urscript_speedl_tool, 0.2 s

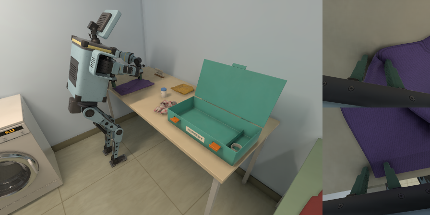R -527 732 1557, 0 100 0, 62 0 -79, 34. L -272 731 1763, 1 100 0, 61 0 -79, 38. Base. Camera 1547, -1 55 84, 100 2 0

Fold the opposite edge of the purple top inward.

speedl(in_tool([0.000, 0.000, 0.010, 0.00, 0.00, 0.00]), a=5) # right
rq_move(177) # right
speedl(in_tool([0.000, 0.000, 0.013, 0.00, 0.00, 0.00]), a=5) # left
rq_move(167) # left
set_base([0.000, 0.000, 0.00])
